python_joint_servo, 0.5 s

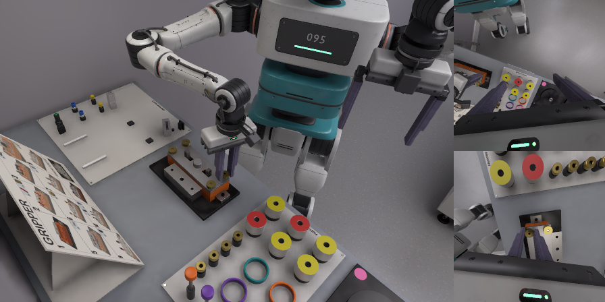R joints 82 38 -84 108 84 -93 -155, 428 -142 930, 0 0 -100, 70 -72 0, 24. L joints 134 37 -107 99 -54 96 -121, 407 167 1174, 0 0 -100, 0 100 0, 128. Torso joints 386. Base. Camera 1012 -13 1613, -69 -15 -71, -29 95 8
right.servo_j([1.423, 0.662, -1.460, 1.882, 1.469, -1.623, -2.700])
right.gripper.move(0.024)
left.servo_j([2.347, 0.646, -1.862, 1.726, -0.943, 1.681, -2.118])
left.gripper.move(0.128)
torso.move(0.386)
base.move(0.000, 0.000, 0.000)

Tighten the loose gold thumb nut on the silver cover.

right.servo_j([1.385, 0.659, -1.413, 1.886, 1.444, -1.654, -1.643])
right.gripper.move(0.000)
left.servo_j([2.348, 0.645, -1.862, 1.724, -0.942, 1.682, -2.119])
